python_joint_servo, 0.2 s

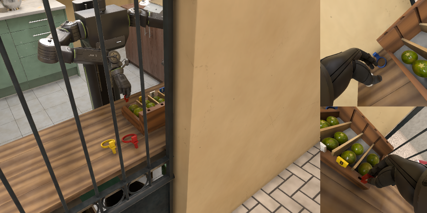R joints 97 42 -112 122 50 -70 92, 482 -115 116, -5 0 -100, 100 0 -5, 1, tips 12 31 105, 21 44 106, 6 46 106, -8 33 52, -18 33 47. L joints 78 52 -93 107 32 -59 74, 591 198 107, 19 0 -98, -98 0 -19, 26, tips 13 -20 105, 20 -58 106, 5 -59 106, -8 -34 55, -18 -33 49. Torso joints 686. Base. Camera 1519 -639 841, -67 47 -57, 59 80 -3
right.servo_j([1.697, 0.737, -1.950, 2.138, 0.865, -1.227, 1.602])
right.gripper.move(0.001)
right.move_thumb(0.012, 0.031, 0.105)
right.move_index(0.021, 0.044, 0.106)
right.move_middle(0.006, 0.046, 0.106)
right.move_ring(-0.008, 0.033, 0.052)
right.move_little(-0.018, 0.033, 0.047)
left.servo_j([1.359, 0.902, -1.630, 1.870, 0.557, -1.027, 1.300])
left.gripper.move(0.026)
left.move_thumb(0.013, -0.020, 0.105)
left.move_index(0.020, -0.058, 0.106)
left.move_middle(0.005, -0.059, 0.106)
left.move_ring(-0.008, -0.034, 0.055)
left.move_little(-0.018, -0.033, 0.049)
torso.move(0.686)
base.move(0.000, 0.000, 0.000)

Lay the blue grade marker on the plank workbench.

right.servo_j([1.714, 0.857, -1.990, 2.194, 0.998, -1.196, 1.494])
right.gripper.move(0.000)
right.move_thumb(0.015, 0.047, 0.099)
right.move_index(0.018, 0.035, 0.103)
right.move_middle(0.005, 0.039, 0.102)
right.move_ring(-0.008, 0.034, 0.051)
right.move_little(-0.017, 0.034, 0.045)
left.servo_j([1.384, 0.865, -1.622, 2.027, 0.623, -1.208, 1.361])
left.move_little(-0.017, -0.033, 0.050)
torso.move(0.683)
